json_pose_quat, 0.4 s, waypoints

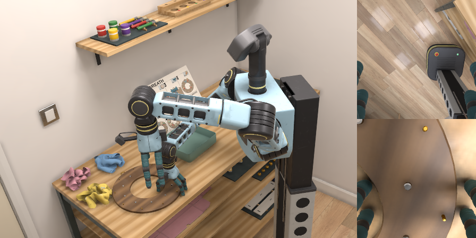R 417 -122 15, 0 0 -100, -91 41 0, 100, tips 19 -56 132, 19 60 131, -19 60 131, -19 -60 131. L 452 357 525, 0 0 -100, 0 -100 0, 112, tips 19 66 131, 19 -66 131, -19 -66 131, -19 66 131. Base. Camera 395 1271 1242, -3 -85 -53, -99 10 -10
{"right": {"position": [0.417, -0.122, 0.015], "rotation": [0.001, -0.541, 0.841, 0.000], "gripper": 0.100, "thumb": [0.019, -0.056, 0.132], "index": [0.019, 0.060, 0.131], "middle": [-0.019, 0.060, 0.131], "ring": [-0.019, -0.060, 0.131]}, "left": {"position": [0.452, 0.357, 0.525], "rotation": [0.001, 1.000, 0.000, -0.001], "gripper": 0.112, "thumb": [0.019, 0.066, 0.131], "index": [0.019, -0.066, 0.131], "middle": [-0.019, -0.066, 0.131], "ring": [-0.019, 0.066, 0.131]}, "base": [0.000, 0.000, 0.000]}

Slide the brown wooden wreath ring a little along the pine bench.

{"right": {"position": [0.419, -0.117, 0.016], "rotation": [0.000, -0.541, 0.841, 0.000], "gripper": 0.104, "thumb": [0.019, -0.059, 0.132]}}
